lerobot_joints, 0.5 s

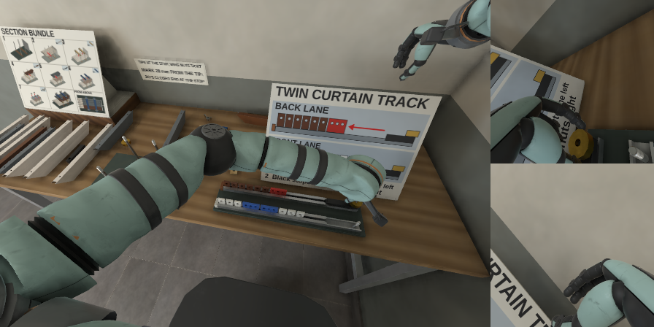R joints 95 72 -67 97 91 -76 69, 606 -232 339, 20 2 -98, 97 9 21, 26, tips 13 20 105, 18 58 106, 4 59 105. L joints 89 0 -84 71 68 -63 74, 434 -230 53, -1 0 -100, -71 71 1, 12, tips -3 -22 105, 26 -56 105, 6 -38 58. Torso joints 268. Base. Head 12 46. Camera 124 14 549, 61 14 -78, 20 -98 -2
{"right_j1.pos": 94.9, "right_j2.pos": 71.7, "right_j3.pos": -67.2, "right_j4.pos": 97.1, "right_j5.pos": 91.4, "right_j6.pos": -75.8, "right_j7.pos": 69.1, "right_grip.pos": 32, "right_thumb_x.pos": 12.7, "right_thumb_y.pos": 20.1, "right_thumb_z.pos": 104.7, "right_index_x.pos": 17.6, "right_index_y.pos": 58.4, "right_index_z.pos": 105.5, "right_middle_x.pos": 4.0, "right_middle_y.pos": 58.8, "right_middle_z.pos": 105.2, "left_j1.pos": 88.5, "left_j2.pos": 0.5, "left_j3.pos": -84.2, "left_j4.pos": 70.9, "left_j5.pos": 68.0, "left_j6.pos": -63.0, "left_j7.pos": 73.8, "left_grip.pos": 15, "left_thumb_x.pos": -2.7, "left_thumb_y.pos": -21.7, "left_thumb_z.pos": 104.6, "left_index_x.pos": 26.4, "left_index_y.pos": -55.6, "left_index_z.pos": 105.1, "left_middle_x.pos": 5.6, "left_middle_y.pos": -37.5, "left_middle_z.pos": 57.7, "t1.pos": 268.2, "forward.pos": 0.0, "left.pos": 0.0, "turn_left.pos": 0.0, "pan.pos": 11.5, "tilt.pos": 45.9}

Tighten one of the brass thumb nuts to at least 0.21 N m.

{"right_j1.pos": 94.9, "right_j2.pos": 71.7, "right_j3.pos": -67.2, "right_j4.pos": 97.2, "right_j5.pos": 91.4, "right_j6.pos": -75.8, "right_j7.pos": 69.1, "right_grip.pos": 32, "right_thumb_x.pos": 12.8, "right_thumb_y.pos": 20.0, "right_thumb_z.pos": 104.7, "right_index_x.pos": 17.6, "right_index_y.pos": 58.4, "right_index_z.pos": 105.6, "right_middle_x.pos": 4.0, "right_middle_y.pos": 59.1, "right_middle_z.pos": 105.1, "left_j1.pos": 88.5, "left_j2.pos": 0.5, "left_j3.pos": -84.2, "left_j4.pos": 71.0, "left_j5.pos": 68.0, "left_j6.pos": -63.0, "left_j7.pos": 73.8, "left_grip.pos": 0, "left_thumb_x.pos": 11.6, "left_thumb_y.pos": -29.1, "left_thumb_z.pos": 102.7, "left_index_x.pos": 13.4, "left_index_y.pos": -48.0, "left_index_z.pos": 103.2, "left_middle_x.pos": 5.6, "left_middle_y.pos": -37.6, "left_middle_z.pos": 57.0, "t1.pos": 268.2, "forward.pos": 0.0, "left.pos": 0.0, "turn_left.pos": 0.0, "pan.pos": 11.7, "tilt.pos": 45.8}
